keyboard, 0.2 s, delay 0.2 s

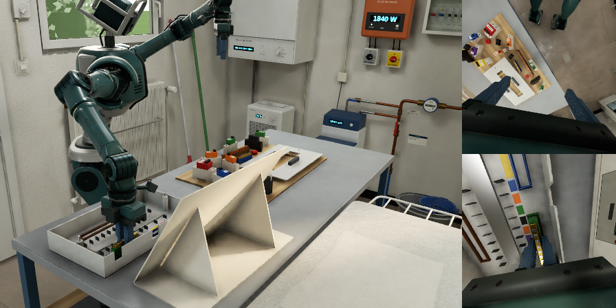R -249 591 951, 0 100 0, 84 0 -54, 13. L -33 205 1744, 0 100 0, -16 0 99, 110. Base. Camera 624, 1 34 94, 100 -4 0

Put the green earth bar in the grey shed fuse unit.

R> f5 x6
